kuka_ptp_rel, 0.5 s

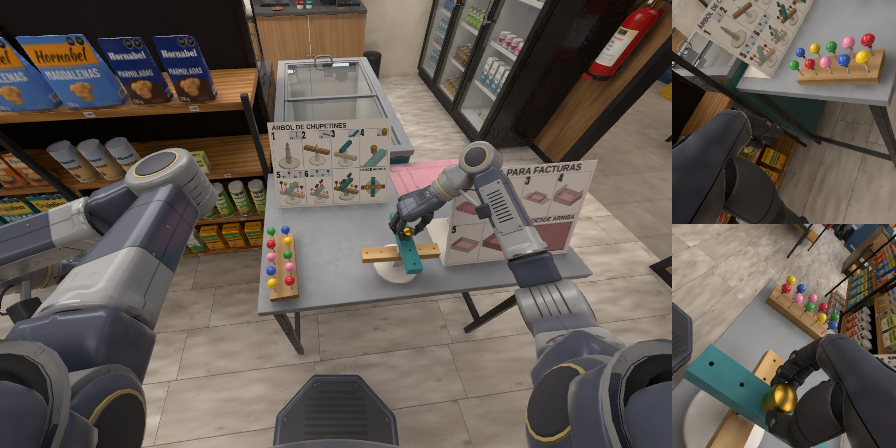R joints 41 53 -53 74 80 -102 -76, 488 -189 996, -1 0 -100, -15 99 0, 20, tips 15 28 124, 24 62 126, 6 63 124, -10 43 56, -22 42 51. L joints 10 85 98 101 -62 -114 -142, 335 438 1023, -1 0 -100, -84 55 1, 96, tips 15 12 123, 21 -106 124, 4 -106 125, -13 -107 122, -28 -104 102. Torso joints 667. Base. Head 0 52. Camera 109 0 1521, 61 0 -79, 0 -100 0

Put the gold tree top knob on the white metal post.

R: PTP_REL {A1 10.36, A2 -13.94, A3 -1.11, A4 22.72, A5 -22.05, A6 13.83, A7 41.56}
R: GRIP(5.0)
L: PTP_REL {A1 0.00, A2 0.06, A3 -0.07, A4 -0.01, A5 -0.06, A6 -0.04, A7 0.05}
